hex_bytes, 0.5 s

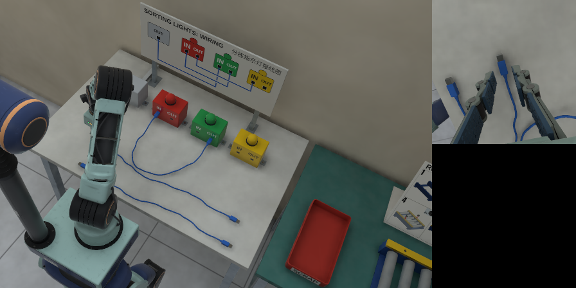R -281 1404 956, -9 99 5, 47 0 88, 30. Base. Camera 1468, 11 82 56, 99 -13 0

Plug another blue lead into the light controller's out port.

7EC7DD9B5800800800C84800800800
